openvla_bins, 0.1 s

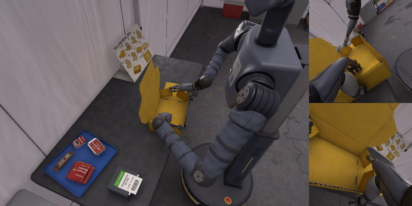R 191 -30 1304, -4 65 76, -86 -41 30, 96, tips -4 -10 120, 27 145 95, 0 158 96, -18 145 97, -38 124 85. L 76 134 1160, 5 59 81, -27 79 -55, 51, tips 15 -15 124, 21 -81 126, 4 -81 125, -12 -80 121, -28 -77 110. Base. Camera 1759, -3 -68 -73

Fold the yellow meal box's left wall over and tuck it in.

128 128 128 128 128 128 255 127 122 125 128 128 128 130 127 129 128 128 128 128 128 128 128 128 128 128 128 128 98 128 128 128 128 128 128 128 128 128 128 128 128 128 128 128 128 128 128
